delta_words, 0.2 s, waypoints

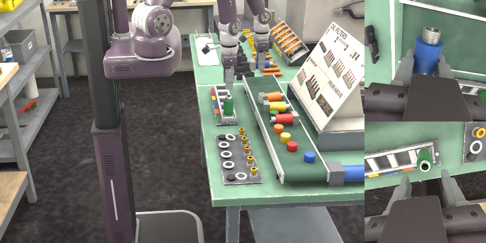R 155 657 1521, -1 100 -1, 3 -1 -100, 57. L 325 693 1793, 1 100 0, 3 0 -100, 39. Base. Camera 1683, -2 47 88, 100 4 0

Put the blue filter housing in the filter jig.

R right 1 tipaway 0 L up 15 tipaway 0 close 39 B500500500
